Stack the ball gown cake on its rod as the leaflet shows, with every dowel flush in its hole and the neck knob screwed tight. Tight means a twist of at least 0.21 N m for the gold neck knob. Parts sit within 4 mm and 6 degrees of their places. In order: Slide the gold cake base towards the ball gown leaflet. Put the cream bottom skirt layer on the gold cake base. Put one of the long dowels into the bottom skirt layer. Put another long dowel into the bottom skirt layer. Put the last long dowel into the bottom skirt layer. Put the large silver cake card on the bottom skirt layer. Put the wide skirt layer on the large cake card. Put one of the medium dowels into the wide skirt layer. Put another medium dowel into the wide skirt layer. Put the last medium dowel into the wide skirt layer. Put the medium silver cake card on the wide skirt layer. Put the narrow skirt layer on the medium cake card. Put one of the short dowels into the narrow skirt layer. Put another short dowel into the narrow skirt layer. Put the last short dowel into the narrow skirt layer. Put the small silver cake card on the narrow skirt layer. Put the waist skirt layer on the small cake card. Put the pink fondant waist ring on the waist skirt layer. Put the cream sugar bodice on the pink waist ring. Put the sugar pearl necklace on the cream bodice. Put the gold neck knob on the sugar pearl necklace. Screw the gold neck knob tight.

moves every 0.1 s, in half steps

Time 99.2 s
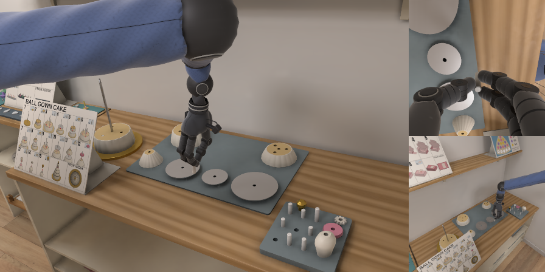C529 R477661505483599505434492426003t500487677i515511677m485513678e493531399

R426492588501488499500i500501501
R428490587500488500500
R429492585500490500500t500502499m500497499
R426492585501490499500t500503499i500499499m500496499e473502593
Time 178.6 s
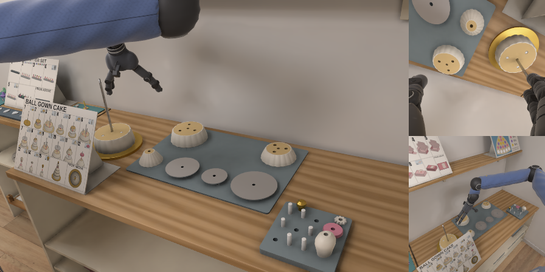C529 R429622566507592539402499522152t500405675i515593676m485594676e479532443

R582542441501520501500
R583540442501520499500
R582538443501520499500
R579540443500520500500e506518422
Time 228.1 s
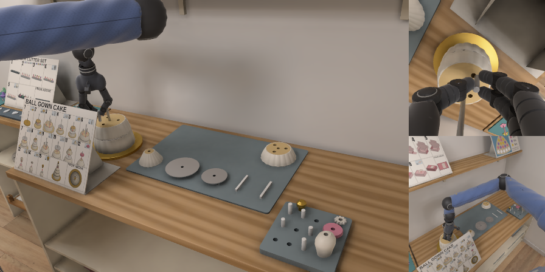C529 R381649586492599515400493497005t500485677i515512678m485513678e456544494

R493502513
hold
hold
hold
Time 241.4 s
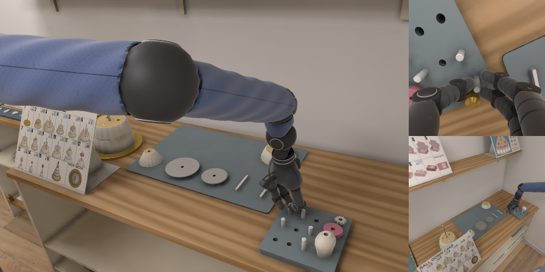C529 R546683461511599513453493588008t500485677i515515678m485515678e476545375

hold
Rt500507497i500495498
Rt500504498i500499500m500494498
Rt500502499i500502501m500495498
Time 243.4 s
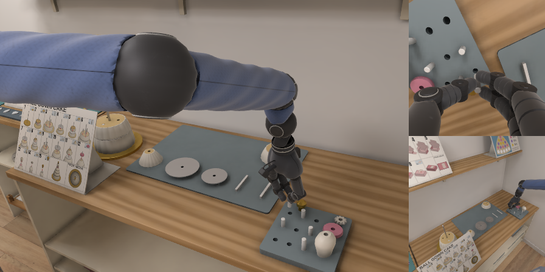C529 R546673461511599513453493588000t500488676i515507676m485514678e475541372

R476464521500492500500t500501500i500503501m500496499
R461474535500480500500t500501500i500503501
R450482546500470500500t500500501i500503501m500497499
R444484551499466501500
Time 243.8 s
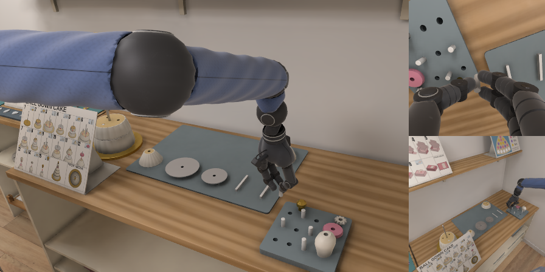C529 R539668468509598515442493581003t500487677i515511677m485514678e475540371

R440484556499464501500t500501500m500498499
R437482558500462500500t500501499i500501500
R433482560500462500500e508492528
R431482564501462501500i500501500
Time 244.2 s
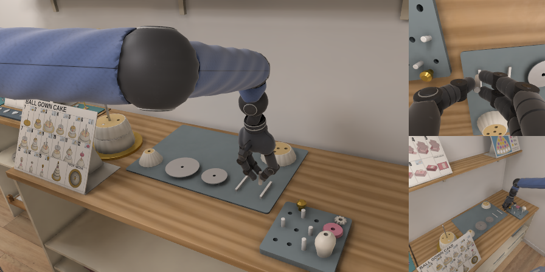C529 R527665479505599516424494565004t500486677i515512677m485514678e477539376

R428482570501462501500
R424484568499462501500
R421484574500462500500
R421482574500462500500t500502499e513494557
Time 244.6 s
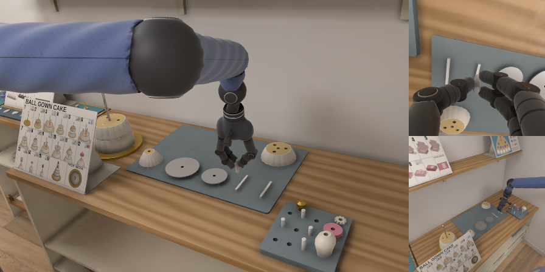C529 R512662494500599517409493540005t500486677i515513677m485513678e479539384

R418484574499462501500i500499500
R420482575500462500500m500497499
R418484576501462501500t500503499
R418482576501464501500
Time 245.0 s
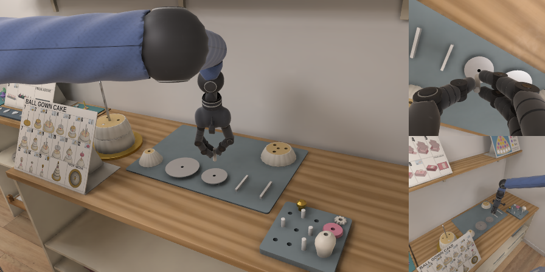C529 R493659512495599516401493509004t500486677i515512677m485514678e481538397

R418482576500464500500t500502499e507494576
R420484575500462500500e506492581
R418484576499462501500e503494583
R417484575499464501500t500501500e500496589
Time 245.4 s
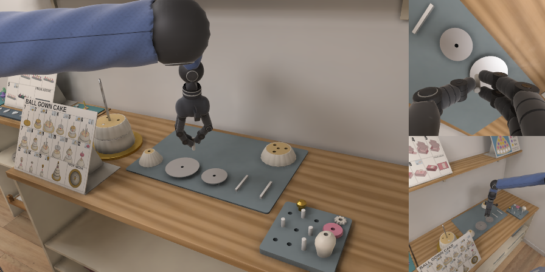C529 R476657528490599514402493482004t500487676i515512677m485514678e482536414

R418482576500464500500e497492589
R420482578500464500500t500502499
R417490572500464500500
R417484575501462501500t500502499m500498499
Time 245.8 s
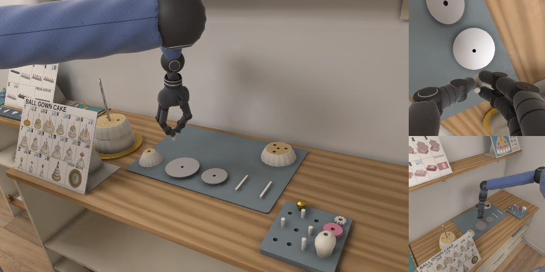C529 R458654545487599511410493456004t500487676i515512677m485513678e480534434

R417484575500462500500
R418484576500462500500m500497499e479488601
R418484576500462500500t500503499i500499500m500496499
R418486574501464499500
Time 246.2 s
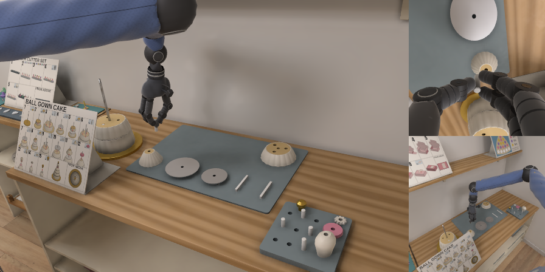C529 R441651561484598507427493432004t500487676i515512677m485514678e476532455

R418488571501464499500
R420488569500462500500e463490597
R423488567500462500500t500501500i500501500m500497499e459486596
R424490565500462500500
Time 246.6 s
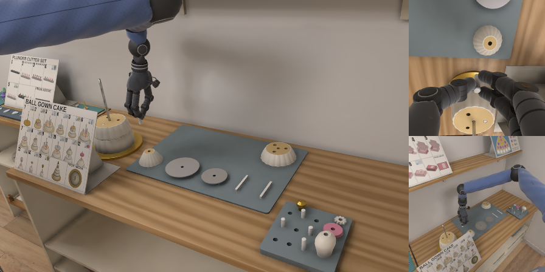C529 R426649575483598503445493417003t500487676i515511677m485514678e467529476

R427492562501462499500t500501500m500498499
R427494560501464499500
R424494560501472499500i500501500
R421498557500482500500t500501499
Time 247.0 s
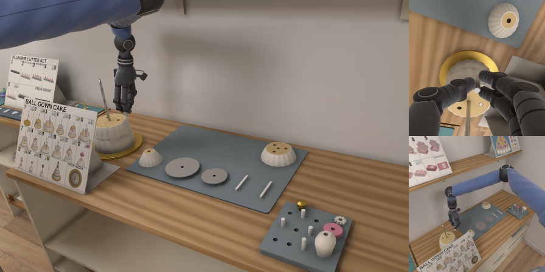C529 R411648588483599498470493405004t500486677i515512677m485514678e456528494

R433504543500490500500e455508560
R450510526e471508539
R472506511t500503499i500499500m500497499
Rt500506498i500497499m500495498
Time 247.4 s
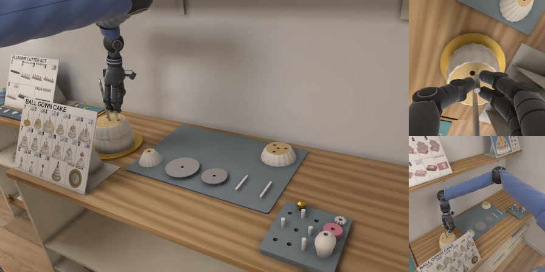C529 R398650597483599497476493403005t500486676i515513677m485513678e450529503

Ri500496499m500494498
hold
R496498501t500502499i500499500m500496499
R497504508501500496500t500501500i500502501
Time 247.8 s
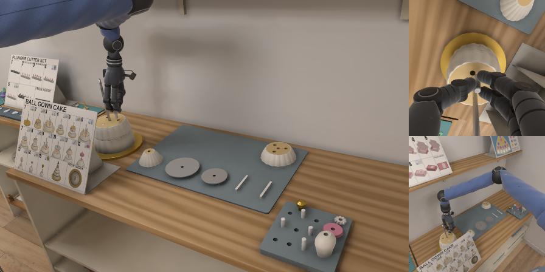C529 R398650596483599497476493403001t500488676i515509677m485514678e450529503

R498510513504500493500m500497499
R498506510504500493500t500501500i500502501
Rt500501499i500502500
Rm500498499
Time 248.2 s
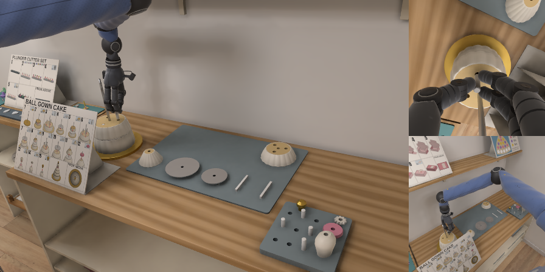C529 R398652599487599499476496403003t500487677i515511678m485514678e448529505

hold
Rt500501500
Rt500503499i500498500m500495499
R496498499t500505498i500497499m500494498
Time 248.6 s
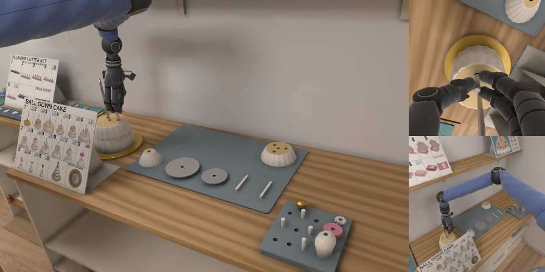C529 R398652598487599500476496403004t500486676i515512677m485513678e448529505

R496500499
Rt500503499i500499500m500496498
Rt500502500i500501501
Rm500497499
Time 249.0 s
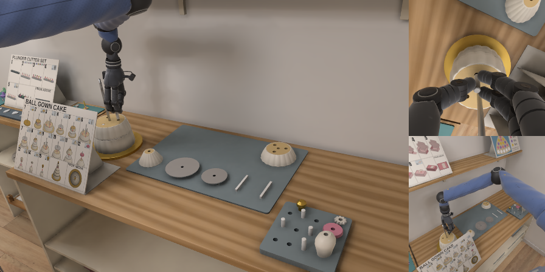C529 R398652598487599499476496403003t500487676i515510677m485513678e448529505

Rt500501499i500501500
Rt500501499i500502500m500498499
R499500499
R499502499t500501500
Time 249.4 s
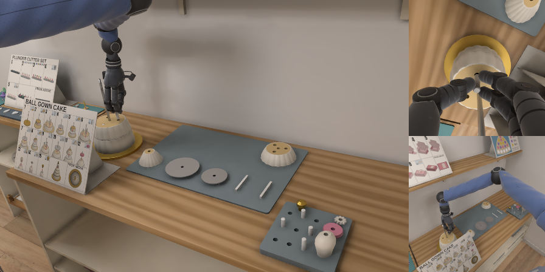C529 R398653598487599499476496403004t500486676i515512677m485513678e448530505

R499504499t500504499i500499500m500496499
R496506499t500505498i500497499m500495498
R496508499
R497506500t500503499i500499500m500495499
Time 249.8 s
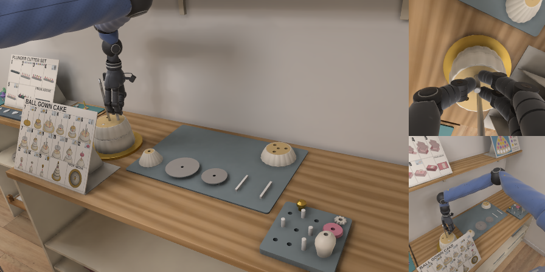C529 R398654598487599499476496403002t500487676i515510677m485513678e448531505

Rt500502500m500496499
Rt500501500
Ri500501501m500497499
Rt500501499
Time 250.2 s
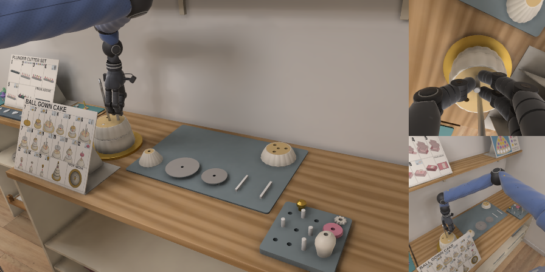C529 R399655598487599499476496403003t500487677i515511677m485513678e448531505

R496504499i500502500m500498499
R496514499t500501500
R496522499
R496520499
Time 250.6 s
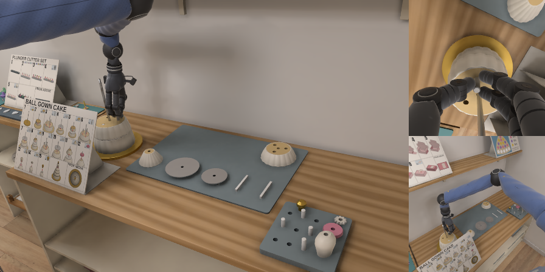C529 R398657598487599499476496403005t500486677i515512677m485513678e448533505

R496512499
hold
hold
hold
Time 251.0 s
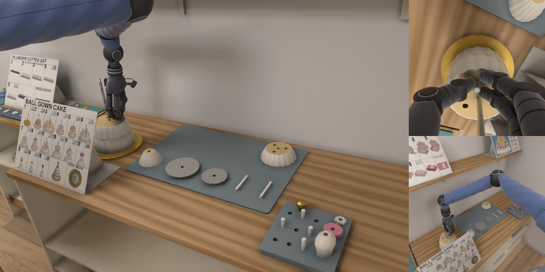C529 R398660598487599499476496403005t500486677i515513677m485514678e448534505

hold
R497498500t500501499m500499499
Rt500501500m500499500
Rt500499500i500501500m500501500
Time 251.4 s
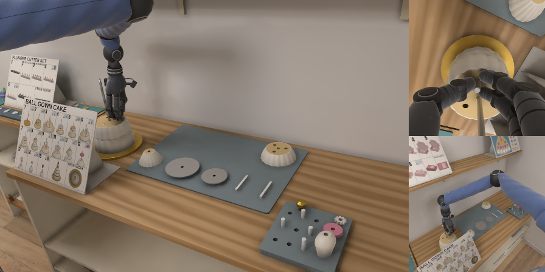C529 R398660598487599499476496403005t500486677i515513677m485514678e448534505

Rt500497500i500503500m500502500
Rt500496500i500504500m500503500
Rt500495500i500505500m500504500
Rt500493500i500506500m500506500
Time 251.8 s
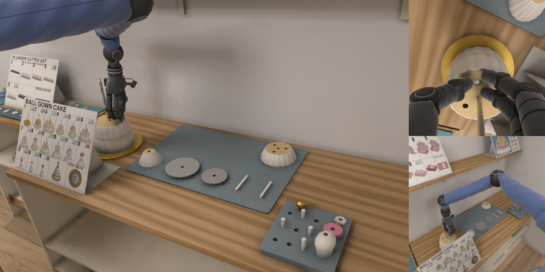C529 R398660598487599499476496403014t500481677i515517677m485518678e448534505

hold
hold
hold
Ri500501501
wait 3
R496496499
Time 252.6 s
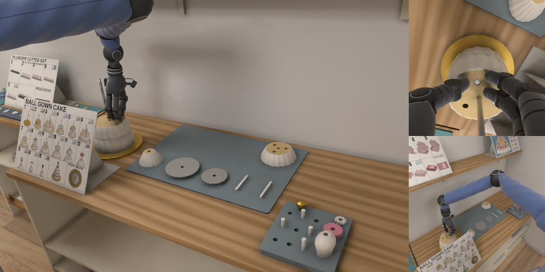C529 R398660598487599499476496403023t500477677i515522678m485522678e448534505

R496484499
R497470500
R499462499
R497464497
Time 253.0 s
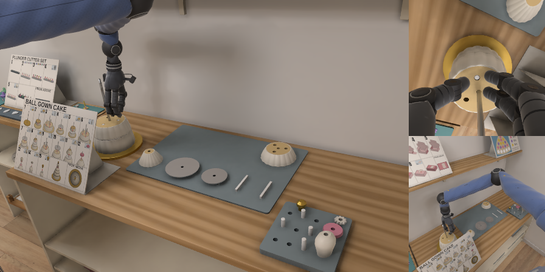C529 R398655598487599500476497403023t500477677i515522678m485522678e449531505

R496476499
hold
hold
hold
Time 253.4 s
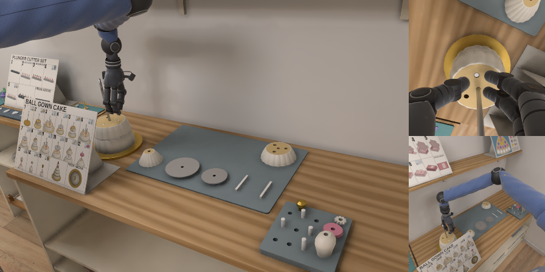C529 R398652598487599500476496403023t500477677i515522678m485522678e449530504

R510482485
R526470466
R546472444500502500500e542480445
R561484427499506501500
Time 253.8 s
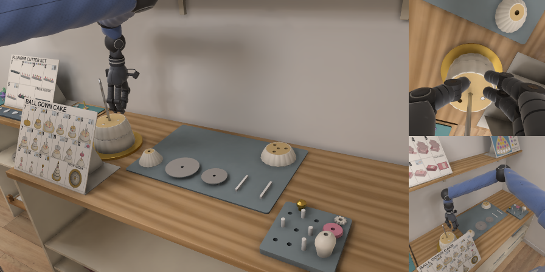C529 R406648590487599500475497403023t500477677i515522678m485522678e454527497

R569492419499506501500
R569498416499504501500
R568500418499504501500
R566500419499504501500e542498414
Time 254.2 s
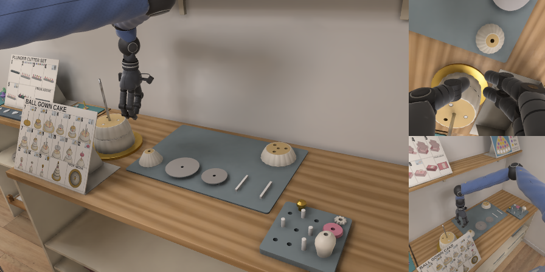C529 R422648572486599500471496404023t500477677i515522678m485522678e466526478

R569502419499504501500e537496417
R569502419497504500500
R569504416
R568510415500504500500
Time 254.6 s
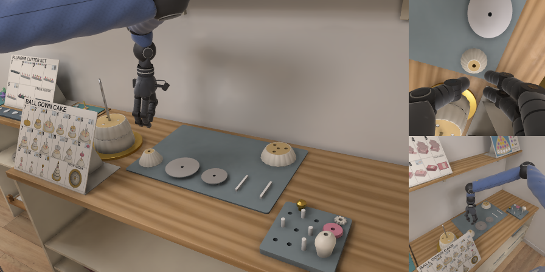C529 R437649554486599500469495405023t500477677i515522678m485522678e474525459

R569506416500504500500
R571506418e521502415
R568508420497504500500e517500422
R568508420e514504422
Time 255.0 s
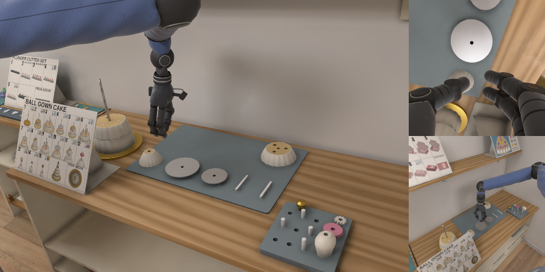C529 R453652537485599500466495406023t500477677i515522678m485522678e479526439

R568506418499504501500e513506415
R569506416e510504415
R569508416499504499500
R569510419
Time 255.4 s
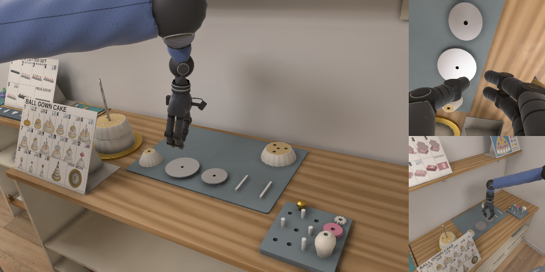C529 R468654519485599500464495407023t500477677i515522678m485522678e482527421

R569508419500502500500
R569508419500504500500
R568508418e495504438
R568510418499504499500
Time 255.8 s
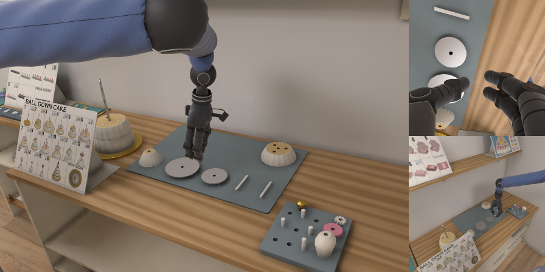C529 R484656502484599501462495408023t500477677i515522678m485522678e482528404

R568510420
R568510418497504500500
R568508418
R568510418500504500500
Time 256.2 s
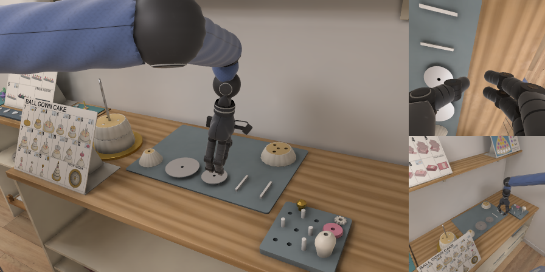C529 R497659486484599501460494409023t500477677i515522678m485522678e480530391

R571510418
R571508418499504499500e493504465
R568510418e495504472
R568510420499504499500e496504476
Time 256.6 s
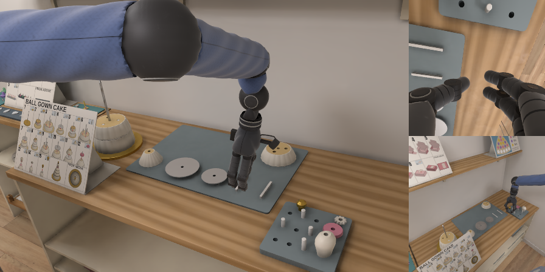C529 R515662466483599501457494410023t500477677i515522678m485522678e478531381

R568512418
R566512419500504500500
R568514418
R568516418499504499500
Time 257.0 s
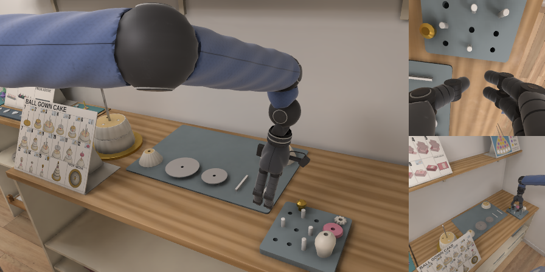C529 R529665451482598502455494411023t500477677i515522678m485522678e477533376

R566518419499504499500
R566520419499504499500
R566522422499504499500e509510530
R561528427
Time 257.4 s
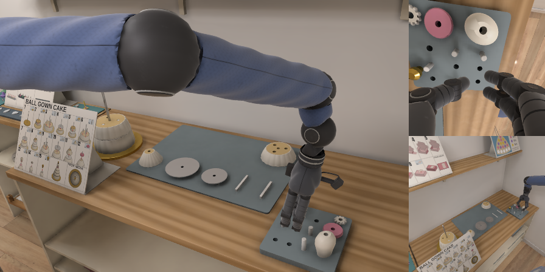C529 R544671434482598502452493412023t500477677i515522678m485522678e477535377

R545530448
R525530468e509532533
R507516487e504528521
R497504494
